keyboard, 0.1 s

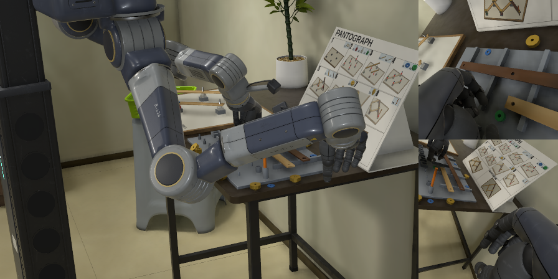R 198 500 1230, -8 95 30, 34 -26 90, 20, tips 15 30 124, 21 64 126, 4 64 125, -12 65 122, -28 67 109. L 74 589 1672, 0 100 0, -35 0 -94, 17, tips 17 -24 106, 18 -67 108, 6 -43 74, -10 -40 66, -21 -39 60. Base. Camera 629, -2 33 94, 100 6 0

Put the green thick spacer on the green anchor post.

L> f2 x1 thumb 0 -1 -1 index 0 2 0 middle 0 1 -2 ring 0 0 -2 little 1 -1 -2
